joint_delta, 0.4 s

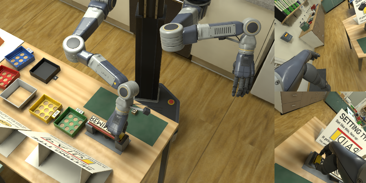R joints 10 82 -93 63 54 -79 84, 618 -51 96, -11 5 -99, 90 -42 -12, 14, tips 15 27 124, 15 67 125, 7 45 62, -10 43 56, -22 42 51. L joints -14 105 74 107 -71 -102 -89, 422 398 300, 0 0 -100, -100 0 0, 96, tips 15 12 123, 21 -106 124, 4 -106 125, -13 -107 122, -28 -104 102. Torso joints 630. Base. Camera 1327 100 1408, -59 -7 -81, -13 99 1

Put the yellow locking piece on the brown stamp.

R498497483512472508529486t501515496i502486496m500499501r500500500l500500500 L500499501500501501500500t500500500 B500500500
